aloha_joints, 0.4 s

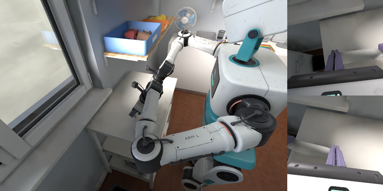R joints 93 31 -102 116 -123 77 90, 503 -87 930, 51 1 -86, 3 -100 0, 4. L joints 81 34 -89 115 -128 83 80, 513 96 928, 50 -3 -86, -5 -100 0, 4. Torso joints 374. Base. Camera 254 578 1545, 27 -70 -66, -94 -34 -2
[1.420, 0.589, -1.557, 2.001, -2.235, 1.453, 1.394, 0.03, 1.630, 0.535, -1.785, 2.020, -2.146, 1.351, 1.570, 0.03, 0.374, 0.000, 0.000, 0.000]

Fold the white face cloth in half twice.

[1.421, 0.584, -1.556, 1.965, -2.248, 1.434, 1.367, 0.00, 1.623, 0.529, -1.782, 1.980, -2.160, 1.330, 1.546, 0.00, 0.374, 0.000, 0.000, 0.000]
